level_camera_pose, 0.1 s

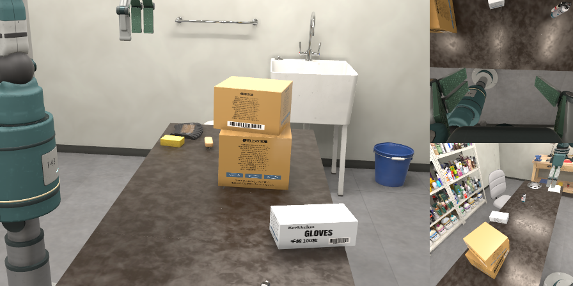R -206 151 1307, 0 100 0, -10 0 -99, 164. Camera 740, 1 32 95, 100 -2 0
R449538577500600500490500401164

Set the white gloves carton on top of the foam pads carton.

R458544577500600500491500400164
